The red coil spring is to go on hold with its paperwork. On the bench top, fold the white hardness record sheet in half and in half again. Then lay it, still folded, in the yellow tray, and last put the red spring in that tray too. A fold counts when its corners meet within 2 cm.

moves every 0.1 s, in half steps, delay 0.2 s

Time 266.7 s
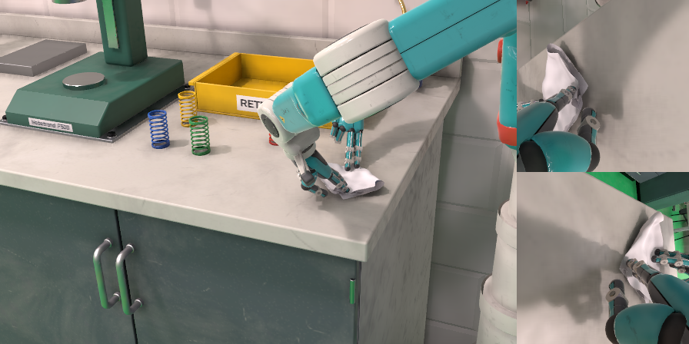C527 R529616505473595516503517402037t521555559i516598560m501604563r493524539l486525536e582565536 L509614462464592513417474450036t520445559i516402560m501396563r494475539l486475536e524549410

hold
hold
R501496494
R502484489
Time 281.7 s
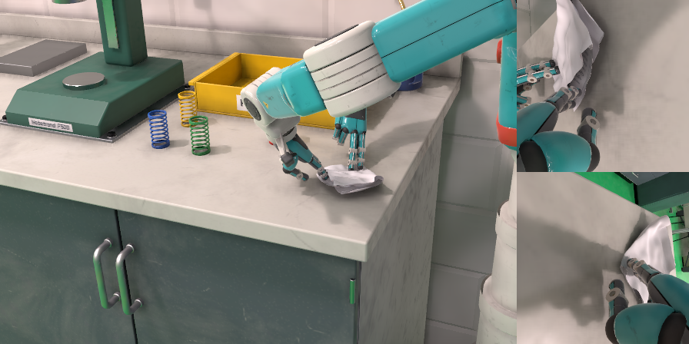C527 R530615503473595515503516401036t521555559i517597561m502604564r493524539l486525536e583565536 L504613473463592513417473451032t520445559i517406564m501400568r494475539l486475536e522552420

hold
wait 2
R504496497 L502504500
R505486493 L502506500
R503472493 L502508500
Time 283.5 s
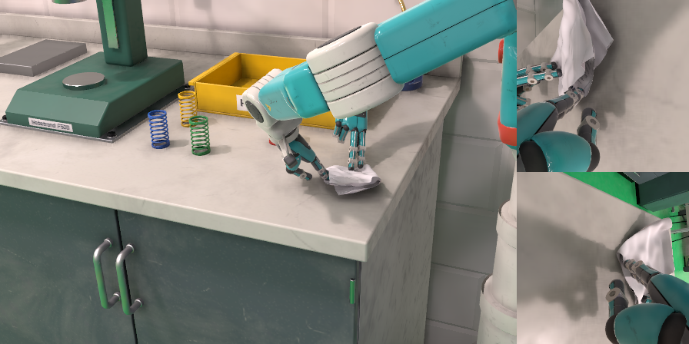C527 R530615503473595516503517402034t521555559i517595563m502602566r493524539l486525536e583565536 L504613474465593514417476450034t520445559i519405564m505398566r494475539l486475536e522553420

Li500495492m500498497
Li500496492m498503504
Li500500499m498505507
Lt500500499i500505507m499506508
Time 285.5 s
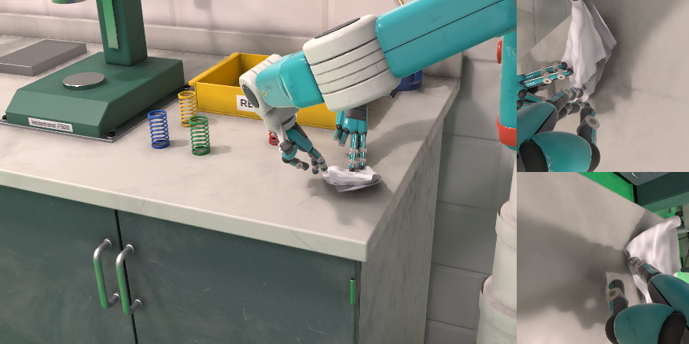C527 R530616504473595514503516401037t521555559i517598559m501605562r493524539l486525536e583566536 L501604469462592512417473451030t521445558i518406564m506404572r494475539l486475536e521548415

L501484480
hold
R502504500
R502498500500500500500
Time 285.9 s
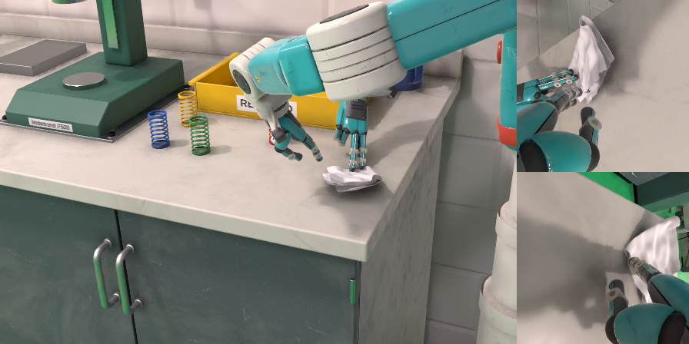C527 R530616504473595514503516401037t521555559i516598559m501605562r493524539l486525536e583566536 L500600465462592512417473451033t521445558i518405564m503399567r494475539l486475536e522545411

hold
hold
hold
L504498499
R502504500 L503496495
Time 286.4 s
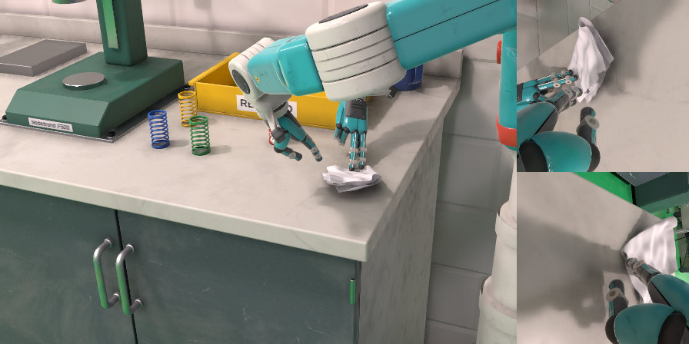C527 R530616504474596513503515401036t521555559i517597561m502604564r493524539l486525536e584566536 L500600465462592512417473451033t520445558i518405564m503399567r494475539l486475536e522545411

R500506500506500501500 L502494489t500501501
R500506500508500501500 L502494489
L503496493
hold
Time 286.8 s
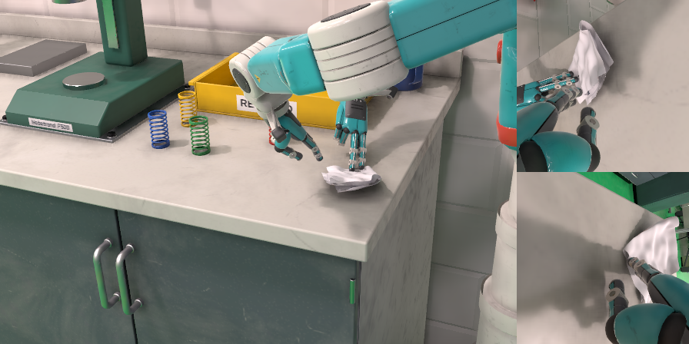C527 R530616504473595515503517401037t521555559i517598559m501605562r493524539l486525536e583566536 L501600463462592512417473451033t520445559i518405564m503399567r494475539l486475536e522544410

hold
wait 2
L521506495
L539514492
L539528492
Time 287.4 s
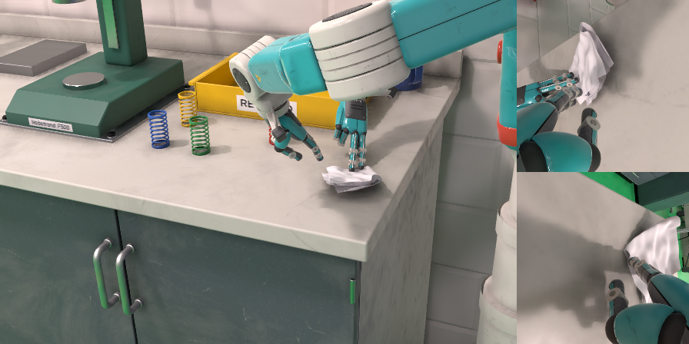C527 R530616504473595515504516401037t521555559i517598559m501605562r493524539l486525536e583566536 L501600463462592512417473451034t520446559i518405564m503399567r494475539l486475536e522544409

L527538492
L515542492
L505540493
L501532494
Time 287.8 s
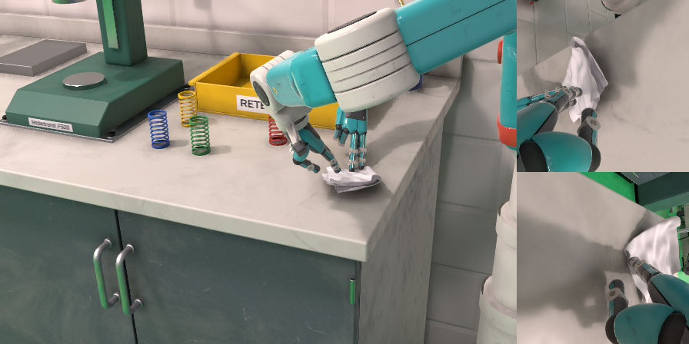C527 R530616504473595515503516401037t521555559i517598559m501605562r493524539l486525536e583566536 L508607461462592512417473451034t520446559i518405564m503399567r494475539l486475536e524547407

L499522496
L499516496
L499512496
L500508498
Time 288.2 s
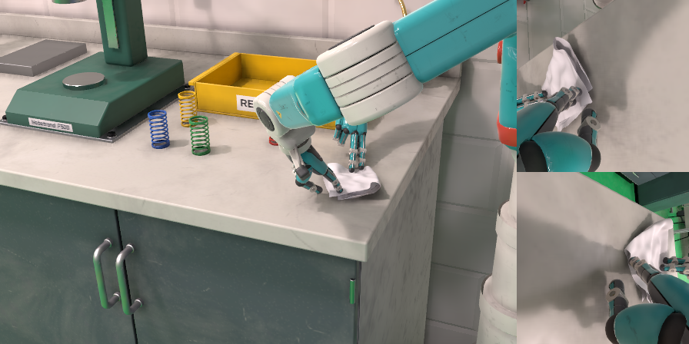C527 R530616504473595515503516401037t521555559i517598559m501605562r493524539l486525536e583566536 L507613461462592512417473451034t520446559i518405563m503398566r494475539l486475536e524550408

L500506500
hold
L502504500
hold
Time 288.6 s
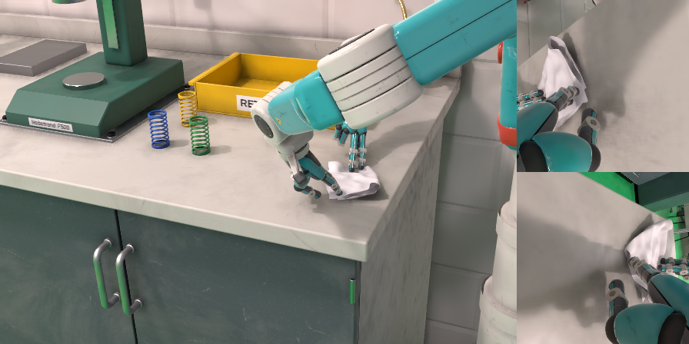C527 R530616504473595515503516401037t521555559i517598559m501605562r493524539l486525536e583566536 L507613460463592513417474451036t520446559i517404561m502397565r494475539l486475536e524551409

R502502498
R501496496
R503486493
R501478494
R495468497
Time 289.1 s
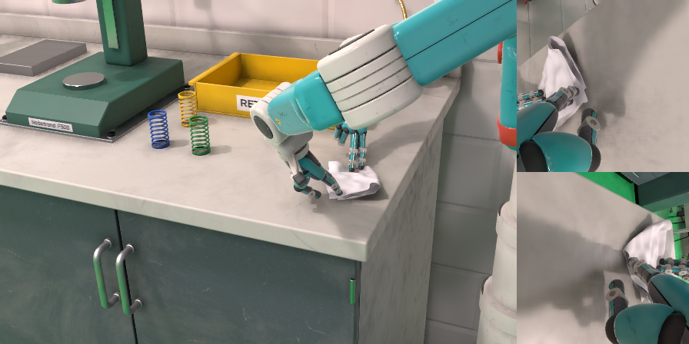C527 R530615503473595515504517401035t521555559i517597562m502603565r493524539l486525536e583565536 L507613460464592513417474451036t520446559i517404561m502397565r494475539l486475536e524551408

R484458501 Lm501502503
R470460503
R456470503
R454480501
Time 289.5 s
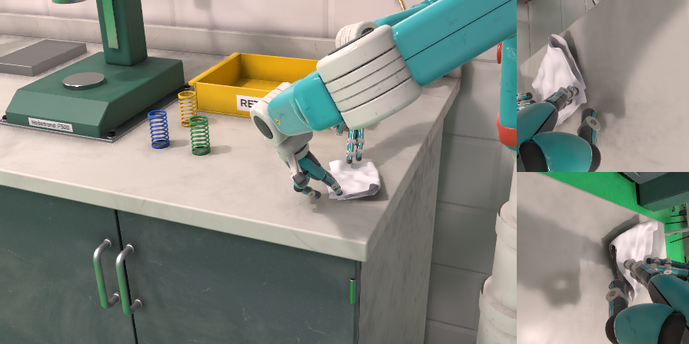C527 R526607503473595517503518402034t521555559i518595564m503602567r493524539l486525536e580563536 L507613461463592513417474451036t520446559i516403561m502396564r494475539l486475536e524551408

R462486500
R478492500
R492496501
Lt500500499
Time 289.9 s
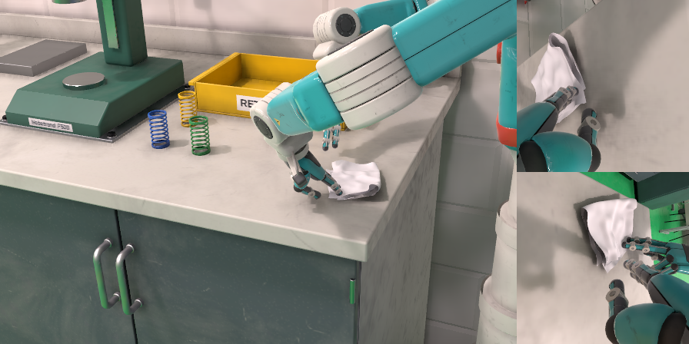C527 R518605503474595517503518402034t521555559i518595564m503602567r493524539l486525536e573561533 L507614460463592513417474451036t520446559i516403561m502396564r494475539l486475536e524551408

hold
hold
L506496501
L509486503
R504498499 L507474505
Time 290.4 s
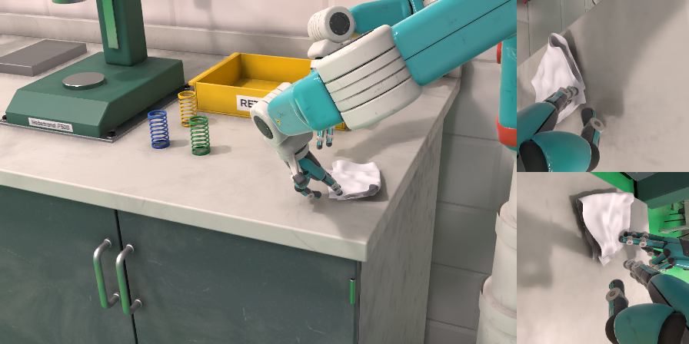C527 R518604503473595517503518402034t521555559i518595564m503602567r493524539l486525536e573561533 L507613460463592513417474450036t521445558i516403561m502396564r494475539l486475536e525550408

L501464506
L490458514
L479456522
L478462524
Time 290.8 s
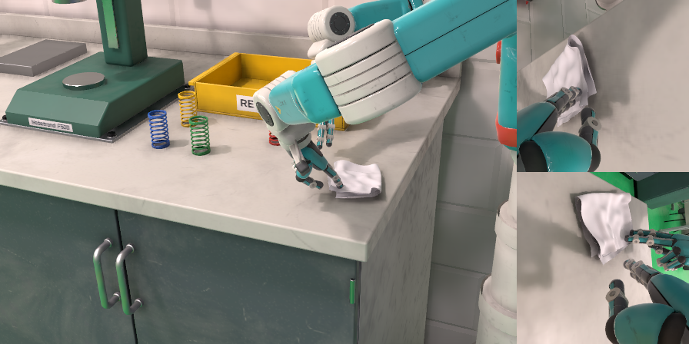C527 R518604503473595517503518402034t521555559i518595564m503602567r493524539l486525536e573561533 L506607462462592512417473451034t520445558i518405563m503398567r494475539l486475536e524548408

L482476517
L493490507t500500501
hold
hold
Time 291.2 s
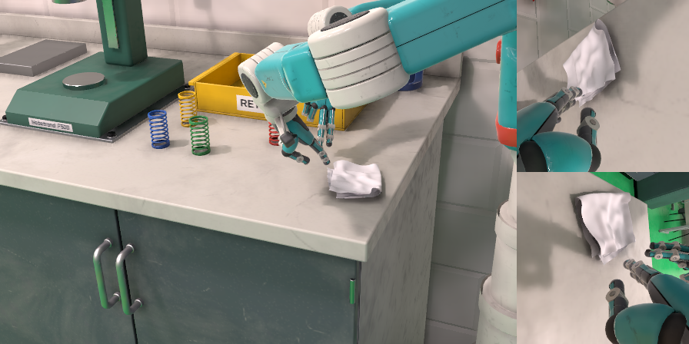C527 R518604503473595517503518402034t521555559i518595564m503602567r493524539l486525536e573561533 L502602466462592512417473451034t520445558i518405563m503398567r494475539l486475536e522546411

L502496502
R502498500498500500500 L500496502
L500496502
hold
hold
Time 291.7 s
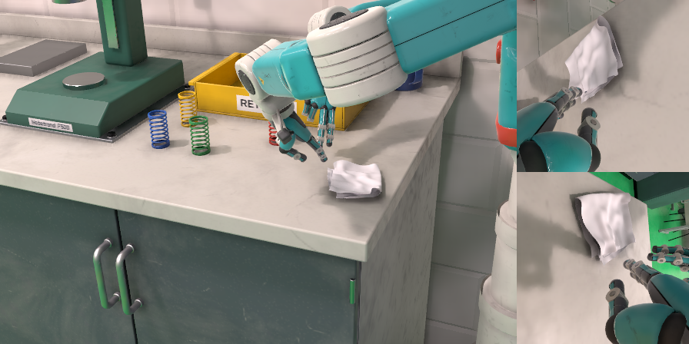C527 R518604503473595516503518402034t521555559i518595564m503602567r493524539l486525536e573561533 L502601466462592512417473451034t521446559i518405563m503398567r494475539l486475536e522546411

hold
Rt500499502
Rt500487515i499498502m500498501r500500504l501500501
Rt496455525i498495504m500496502r500504521l501499510
Rt492435515i497493505m500490503r498528537l498512529
Rt491435497i497495504m500490502r497557528l495541529
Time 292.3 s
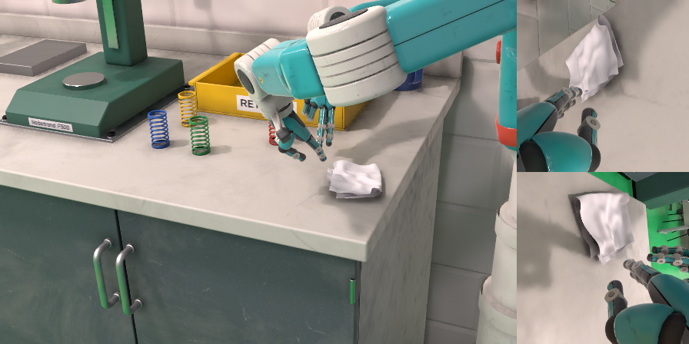C527 R518604503473595516503518402038t521549568i517594565m503600568r493524541l486525537e573561533 L502601466462592512417473451034t521446559i518405563m503398567r494475539l486475536e522546411

Rt491457487m500494500r497557511l492558508
Rt496480489m500496500r501539493l495547490
Rt498493494l499521487
Rr501506495l500506493
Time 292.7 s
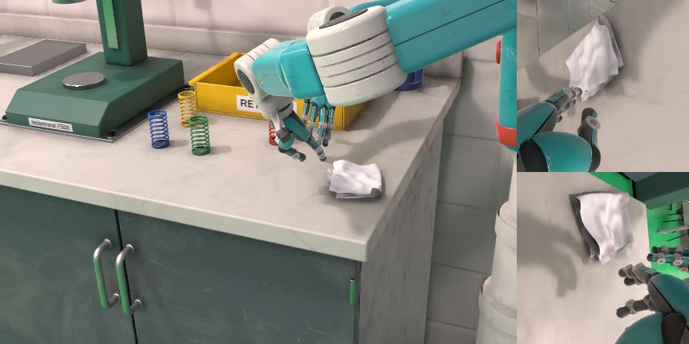C527 R518604503473595516503518402064t511479573i514588570m503590571r490579575l480571566e573561533 L502601466462592512417473451034t521446559i518405563m503398567r494475539l486475536e522546411

R504496497498510500500 L495490497
R505490493494524499500r500501499 L484478488
R504486489492534499500 L470464478
R504484487492538499500 L461452470
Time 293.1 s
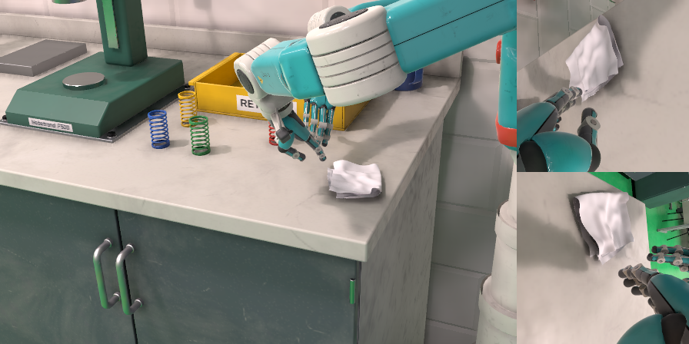C527 R518604503474595516498516401064t510475570i514588570m503588571r492588568l480582556e574561533 L501600465462592512417473451034t521446559i518405563m503398567r494475539l486475536e522545411

R506484485491540497500 L454444467
R506486485491540497500 L452444467
R505488483492538499500 L455448471
R507492481492538499500 L464456476
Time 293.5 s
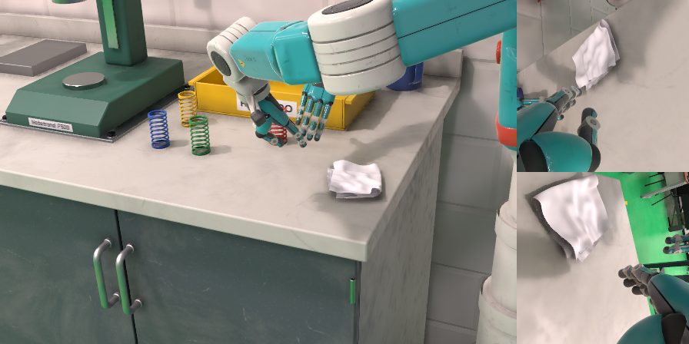C527 R518601500481597517468510406064t510475570i514588570m503588571r492588568l479582555e576563534 L490589458462592513417473451034t521446559i518405563m503398567r494475539l486475536e521541409

R509494478492538499500 L477470483
R512496474492538499500
R514498471492538499500
R513500469491540497500 L504498499
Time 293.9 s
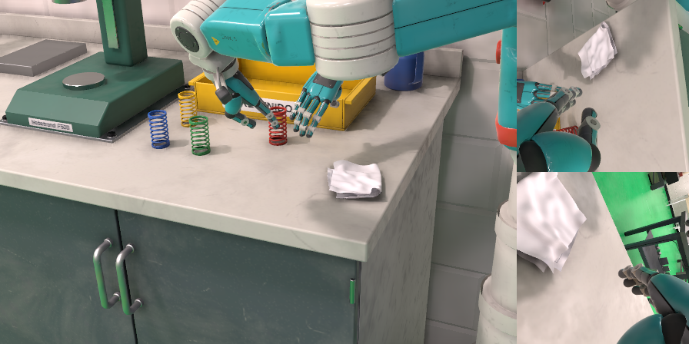C527 R519599496486598516446506416064t510475570i514588570m503588571r492588568l479582555e578565533 L484582455462592513417473451034t521446559i518405563m503398567r494475539l486475536e521538410

R513502468491540497500
R513502466492538499500
R515502467492538499500
R515502467492538499500
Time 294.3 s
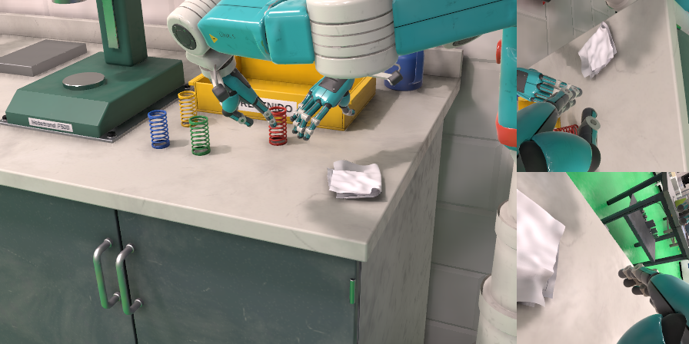C527 R522600489491599514425502434064t510475570i514588570m503588571r492588568l479582555e579570529 L484582454462592512417473451034t521446559i518405563m503398567r494475539l486475536e521538410

R513502468492538499500
R513502468492538499500
R513504468492538499500
R515502467491538497500 L504498501
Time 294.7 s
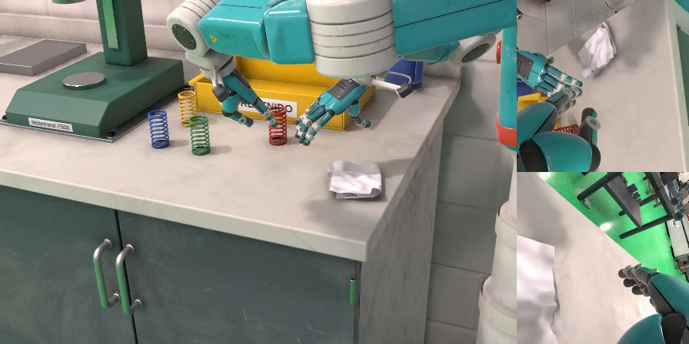C527 R524600482495599510409500457064t510475570i514588570m503588571r492588568l479582555e581576522 L484582454462592512417473451034t521446559i518405563m503398567r494475539l486475536e521538410

R515502467491538497500
R515502467492538499500
R513504469492538499500
R513504469492538499500
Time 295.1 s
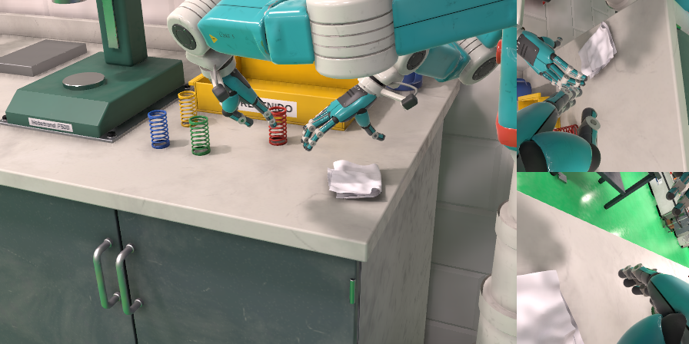C527 R527601474499600504401499488064t510475570i514588570m503588571r492588568l479582555e582580513 L484582454462592512417473451034t521446559i518405563m503398567r494475539l486475536e521538410

R512502476494530499500
hold
R504498497500504500500
hold
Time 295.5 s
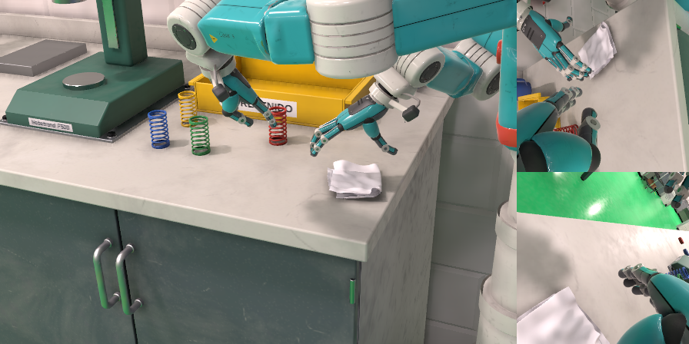C527 R529602469500600500400500508064t510475570i514588570m503588571r492588568l479582555e583582505 L484582454462592512417473451034t521446559i518405563m503398567r494475539l486475536e521538410

hold
R502500502
hold
R502508502
R502526502
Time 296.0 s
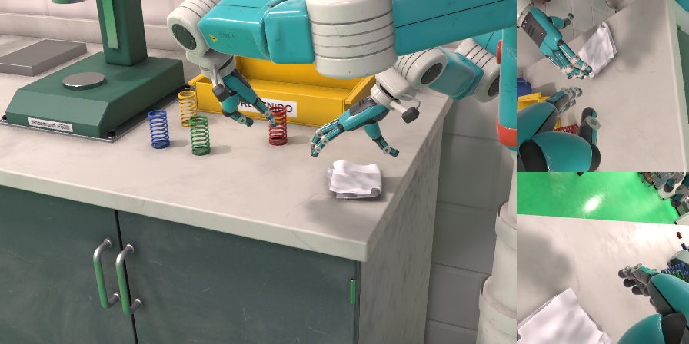C527 R529602469500600500400500509064t510475570i514588570m503588571r492588568l479582555e582582505 L484582454462592512417473451034t521446559i518405563m503398567r494475539l486475536e521538410

R502538502
R502538502
R502532500
R502526500
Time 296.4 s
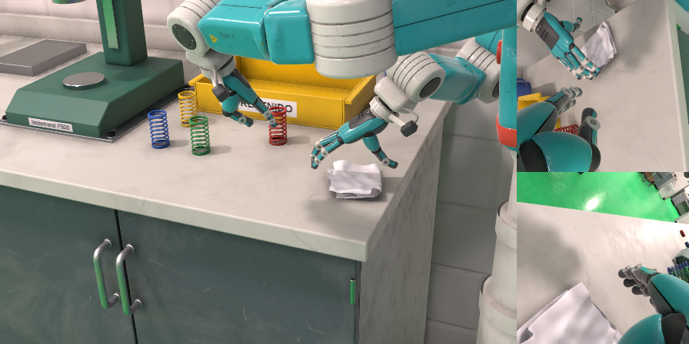C527 R528609469500600500400500509064t510475570i514588570m503588571r492588568l479582555e584583505 L484582455462592512417473451034t521446559i518405563m503398567r494475539l486475536e521538410

R504518501
R504508501
hold
hold
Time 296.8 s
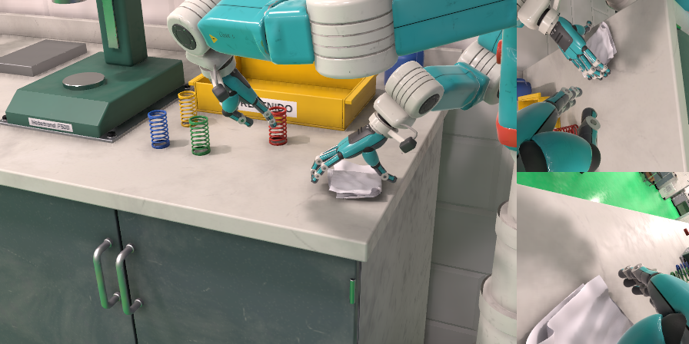C527 R529613469500600500400500509064t510475570i514588570m503588571r492588568l479582555e586583505 L484582454462592512417473451034t521446559i518405563m503398567r494475539l486475536e521538410

hold
hold
R500498502
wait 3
Rt491508506i501493506m500494508r499492508
Rt492515510m500490508r500487509
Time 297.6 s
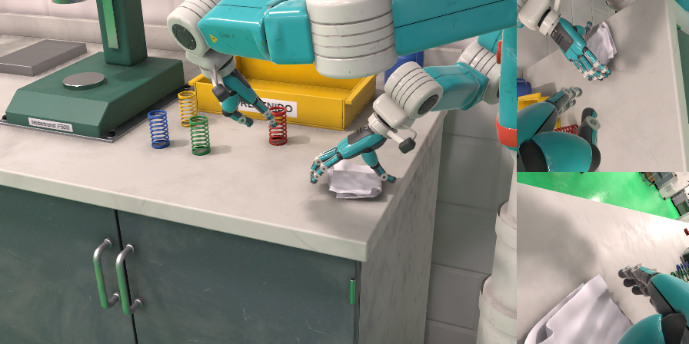C527 R528613469500600500400500509064t510475570i514588570m503588571r492588568l479582555e585583505 L484582455462592512417473451034t521446559i518405563m503398567r494475539l486475536e521538410

Rt494519510i501493506m500488507r500486508
Rt499514506i500492505m500484506r501486506
Ri499491505
Ri499490505
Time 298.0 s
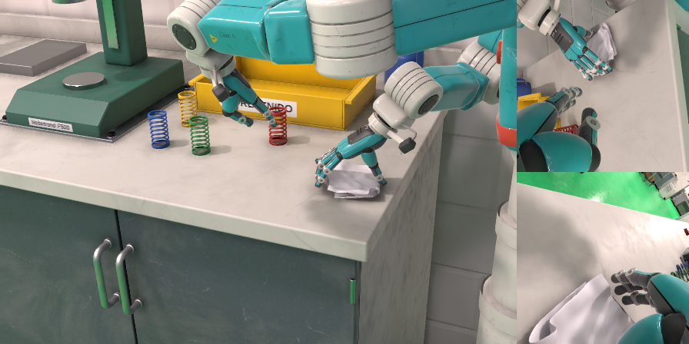C527 R528613469500600500400500509064t502492580i515579577m503575580r492573578l479582555e585583505 L484582454462592512417473451034t521446559i518405563m503398567r494475539l486475536e521538410

Ri499491504r500497501
hold
hold
hold
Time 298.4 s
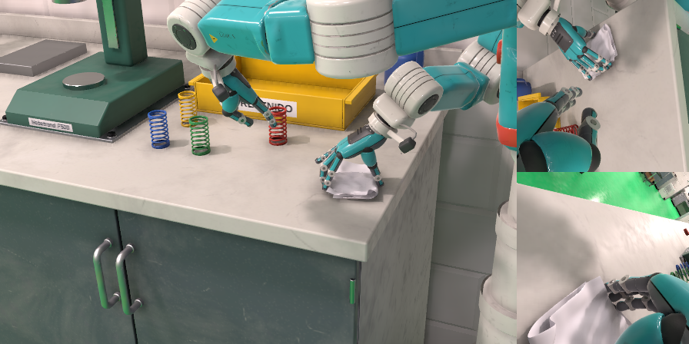C527 R528613469500600500400500509064t502492580i514570582m503570582r492568580l479582555e585583505 L484582454462592512417473451034t521446559i518405563m503398567r494475539l486475536e521538410

hold
Rt501506501i500495501m500496500r500497500
hold
hold
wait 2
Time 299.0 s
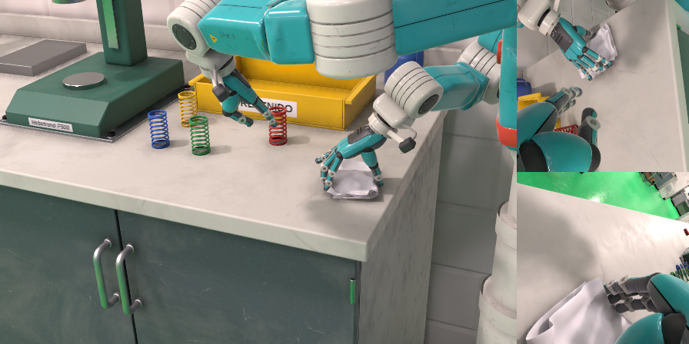C527 R528613469500600500400500509064t503493580i514568582m503567582r492565580l479582555e585583505 L484582455462592512417473451034t521446559i518405563m503398567r494475539l486475536e521538410

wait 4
R504492501
R505482503e491496509
R507472505
R507466505500498500500
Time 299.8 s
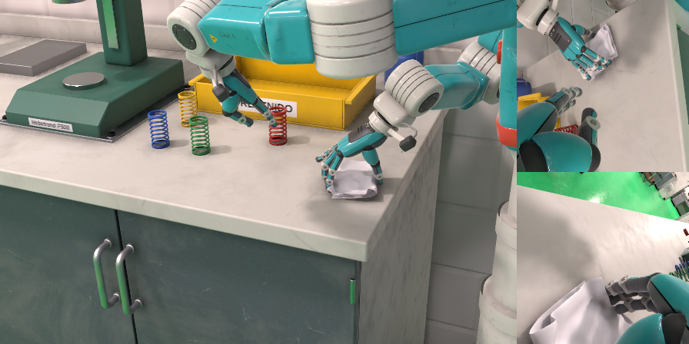C527 R529610470500600500400500509059t503497581i514565583m503566582r492565580l479582555e585583506 L484582454462592512417473451034t521446559i518405563m503398567r494475539l486475536e521539410

R509462507
R509462507
R507474505
hold
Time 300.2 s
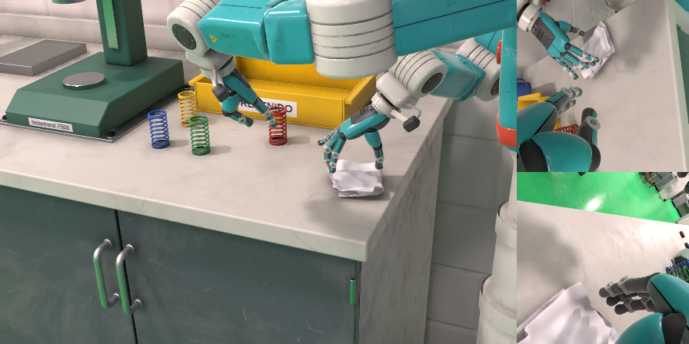C527 R530603471500600500400500508057t503499581i514565583m503565582r492565580l479582555e584582507 L484582455462592512417473451034t521446559i518405563m503398567r494475539l486475536e521538410

hold
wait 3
Rt507490498i500510496m500510497r500512496l502492508
Rt507482494i500520489m500520490r500523488l500501499
Rt505479489i500518490m500518491
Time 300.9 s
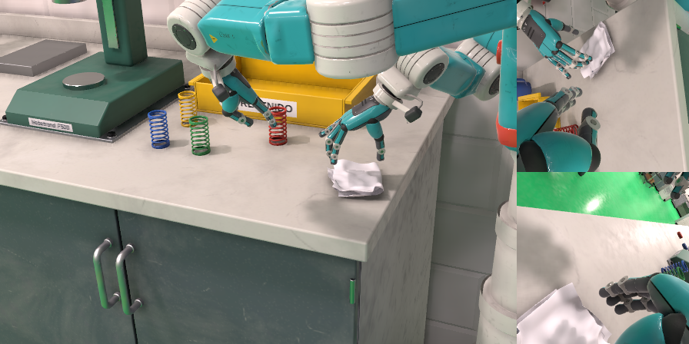C527 R530602471500600500400500508057t503498581i514565583m503566582r492565580l479582555e584582507 L484582455462592512417473451034t521446559i518405563m503398567r494475539l486475536e521538410

Rt502485490
Ri500506495m500506495
Rt501498497m500504497
hold
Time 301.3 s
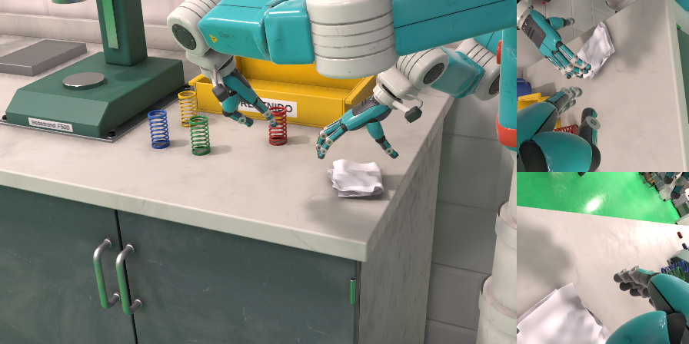C527 R530603471500600500400500508064t510476571i514584573m503585573r492587569l479583555e584582507 L484582454462592512417473451034t521446559i518405563m503398567r494475539l486475536e521538410

Rt501500499
Rt500500499
R503506506494498501500
R502520514482496503500t499500500
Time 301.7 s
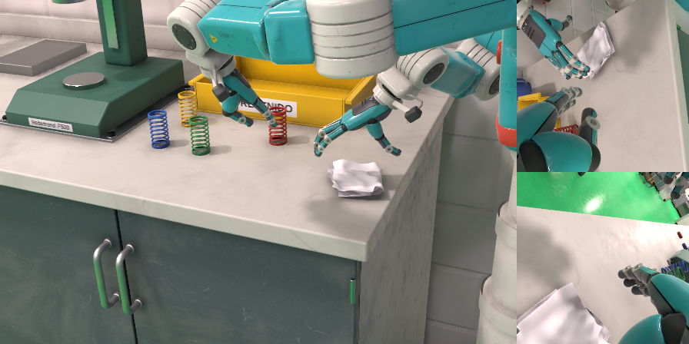C527 R530603471500600500400500508064t511475570i514587570m503588571r492588569l479583554e584582507 L484582455462592512417473451034t521446559i518405563m503398567r494475539l486475536e521538410

R503532518476496504500
R505536515480496503500
R504534510488498502500
R503530504
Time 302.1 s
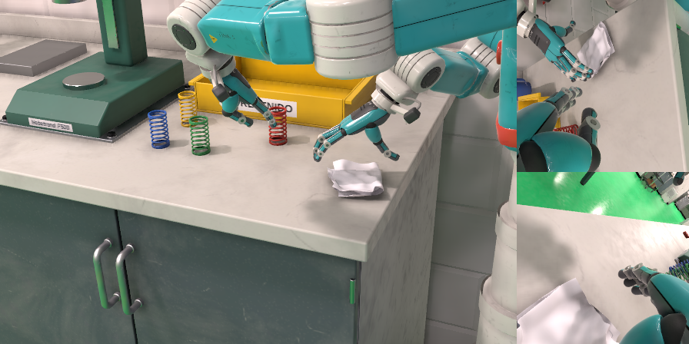C527 R530608473499599487400499505064t510475570i514587570m503588571r492588568l479583554e589583512 L484582455462592512417473451034t521446559i518405563m503398567r494475539l486475536e521538410

R502520500
hold
R502502502
hold
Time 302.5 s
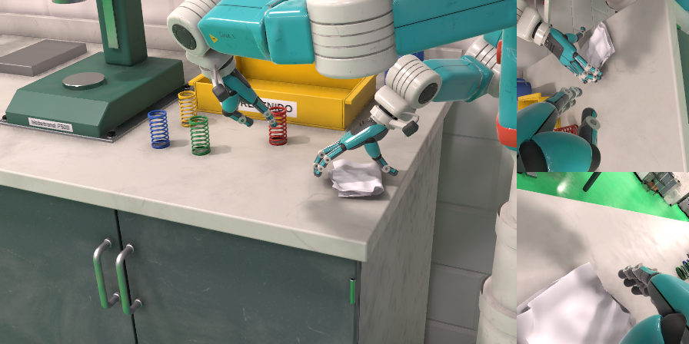C527 R530613474498599485400499505064t510475570i514587570m503588571r492588568l479583554e590583512 L484582454462592512417473451034t521446559i518405563m503398567r494475539l486475536e521539410

hold
Rt496503503i502495505m500495506r498496506
Rt491512508i501493506m500491508r499491508
Rt493517510i500488508m500486507r500482509
